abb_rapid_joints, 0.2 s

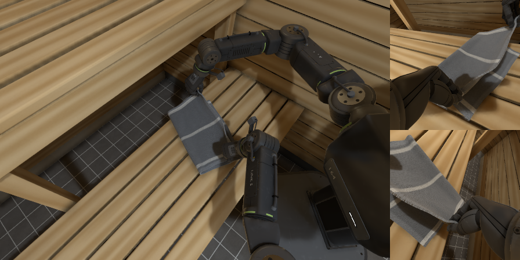R joints 55 84 -57 96 85 -71 -16, 452 -480 110, -26 -24 -94, 86 38 -34, 0, tips 12 29 106, 17 42 105, 3 43 106, -11 38 103, -24 40 92. L joints 78 -8 -94 98 54 -76 122, 346 -235 83, -31 -42 -85, -94 0 34, 0, tips 12 -31 105, 17 -37 104, 3 -42 105, -11 -38 103, -23 -40 92. Torso joints 347. Camera 520 92 756, -5 -52 -85, -100 8 1
T_ROB_R: MoveAbsJ [55.5,83.8,-56.8,95.9,85.1,-70.8,-15.8], vmax, fine, tool0;
T_ROB_R: g_MoveTo 0.4;
T_ROB_R: Set_thumb [12.2,29.4,105.8];
T_ROB_R: Set_index [16.8,42.1,105.3];
T_ROB_R: Set_middle [2.8,42.6,105.7];
T_ROB_R: Set_ring [-10.8,38.2,102.6];
T_ROB_R: Set_little [-23.7,40.1,91.9];
T_ROB_L: MoveAbsJ [78.4,-8.1,-94.4,98.2,53.8,-75.8,122.1], vmax, fine, tool0;
T_ROB_L: g_MoveTo 0.0;
T_ROB_L: Set_thumb [11.7,-30.6,104.6];
T_ROB_L: Set_index [17.2,-36.7,103.5];
T_ROB_L: Set_middle [3.3,-41.9,105.2];
T_ROB_L: Set_ring [-10.6,-38.3,102.6];
T_ROB_L: Set_little [-22.7,-39.6,92.1];
Set_torso [347.0];

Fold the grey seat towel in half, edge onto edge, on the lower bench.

T_ROB_R: MoveAbsJ [60.4,83.2,-53.6,97.2,84.3,-79.1,-14.1], vmax, fine, tool0;
T_ROB_R: g_MoveTo 0.0;
T_ROB_R: Set_thumb [14.8,51.0,97.9];
T_ROB_R: Set_index [16.5,32.0,101.4];
T_ROB_R: Set_middle [3.6,38.1,103.2];
T_ROB_R: Set_little [-23.5,40.5,91.9];
T_ROB_L: MoveAbsJ [83.6,-7.7,-92.7,98.8,59.4,-75.7,121.7], vmax, fine, tool0;
T_ROB_L: Set_thumb [13.1,-39.7,102.1];
T_ROB_L: Set_index [16.9,-34.5,102.3];
T_ROB_L: Set_middle [3.5,-39.5,104.0];
T_ROB_L: Set_ring [-10.5,-38.7,102.5];
T_ROB_L: Set_little [-22.7,-40.4,92.1];
